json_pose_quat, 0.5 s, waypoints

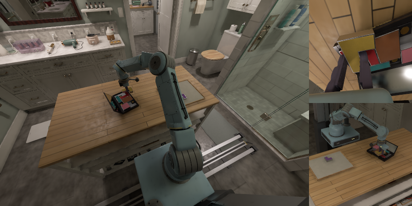R 654 127 74, 0 0 -100, -100 -4 0, 25. Camera 12 155 633, 59 -24 -77, -38 -93 0
{"arm": {"position": [0.654, 0.127, 0.074], "rotation": [0.001, 0.721, -0.692, 0.001], "gripper": 0.025}}

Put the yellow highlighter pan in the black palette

{"arm": {"position": [0.671, 0.195, 0.060], "rotation": [-0.002, 0.784, -0.621, 0.000], "gripper": 0.000}}
